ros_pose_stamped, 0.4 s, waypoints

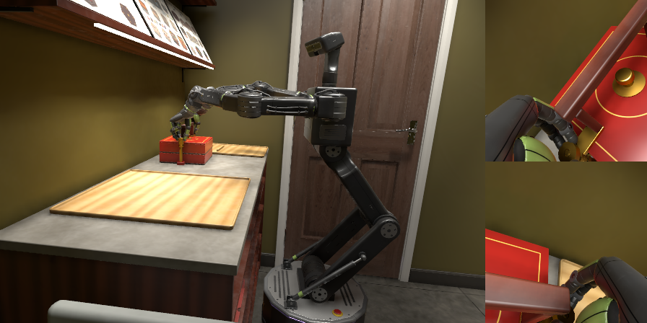R 679 -180 988, 0 1 -100, 92 -40 0, 16, tips 17 32 124, 24 60 125, 7 65 126, -10 43 56, -22 42 51. L 673 58 988, 0 0 -100, -94 35 0, 17, tips 15 -31 124, 25 -62 124, 6 -64 125, -10 -43 56, -22 -42 51. Base. Camera 289 1425 1196, 7 -97 -22, -100 -8 4
right_pose: {position: {x: 0.6788, y: -0.1799, z: 0.9875}, orientation: {x: -0.837, y: -0.547, z: -0.001, w: 0.004}}
right_gripper: {position: 0.0155}
right_thumb: {thumb_x: 0.0173, thumb_y: 0.0320, thumb_z: 0.1236}
right_index: {index_x: 0.0241, index_y: 0.0602, index_z: 0.1246}
right_middle: {middle_x: 0.0070, middle_y: 0.0650, middle_z: 0.1256}
right_ring: {ring_x: -0.0105, ring_y: 0.0426, ring_z: 0.0557}
right_little: {little_x: -0.0220, little_y: 0.0417, little_z: 0.0506}
left_pose: {position: {x: 0.6730, y: 0.0584, z: 0.9879}, orientation: {x: 0.570, y: -0.822, z: 0.000, w: 0.002}}
left_gripper: {position: 0.0165}
left_thumb: {thumb_x: 0.0150, thumb_y: -0.0315, thumb_z: 0.1238}
left_index: {index_x: 0.0245, index_y: -0.0619, index_z: 0.1242}
left_middle: {middle_x: 0.0058, middle_y: -0.0641, middle_z: 0.1249}
left_ring: {ring_x: -0.0100, ring_y: -0.0432, ring_z: 0.0559}
left_little: {little_x: -0.0219, little_y: -0.0421, little_z: 0.0508}
base: {forward: 0.0000, left: 0.0000, turn_left: 0.000}

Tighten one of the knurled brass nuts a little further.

right_pose: {position: {x: 0.6782, y: -0.1830, z: 0.9872}, orientation: {x: -0.852, y: -0.523, z: 0.000, w: 0.002}}
right_gripper: {position: 0.0000}
right_thumb: {thumb_x: 0.0175, thumb_y: 0.0602, thumb_z: 0.1116}
right_index: {index_x: 0.0215, index_y: 0.0481, index_z: 0.1198}
right_middle: {middle_x: 0.0051, middle_y: 0.0437, middle_z: 0.1155}
right_ring: {ring_x: -0.0107, ring_y: 0.0428, ring_z: 0.0555}
right_little: {little_x: -0.0212, little_y: 0.0409, little_z: 0.0513}
left_pose: {position: {x: 0.6729, y: 0.0596, z: 0.9888}, orientation: {x: 0.569, y: -0.823, z: -0.001, w: 0.001}}
left_gripper: {position: 0.0021}
left_thumb: {thumb_x: 0.0137, thumb_y: -0.0615, thumb_z: 0.1108}
left_index: {index_x: 0.0205, index_y: -0.0469, index_z: 0.1192}
left_middle: {middle_x: 0.0055, middle_y: -0.0484, middle_z: 0.1173}
left_ring: {ring_x: -0.0101, ring_y: -0.0435, ring_z: 0.0558}
left_little: {little_x: -0.0212, little_y: -0.0413, little_z: 0.0515}
